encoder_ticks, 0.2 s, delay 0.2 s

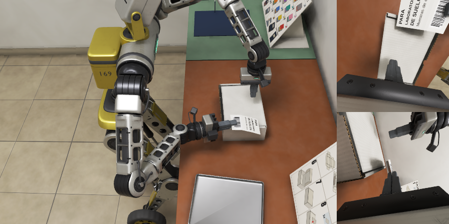R joints -3 53 -52 130 116 43 -172, 393 -140 131, 95 32 -7, 8 0 100, 0. L joints 117 -3 -138 78 135 -55 146, 475 2 149, 1 0 -100, -100 -2 -1, 0. Torso joints 389. Base. Camera 298 -1066 1221, -11 67 -74, 99 8 -7
2019,2655,1457,3522,3367,2537,86,0,3375,2011,478,2940,3579,1427,3708,0,389,0,0,2048

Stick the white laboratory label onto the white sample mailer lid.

2378,2567,1049,3479,3439,2779,90,0,3375,2012,478,2940,3579,1427,3707,0,389,0,0,2048
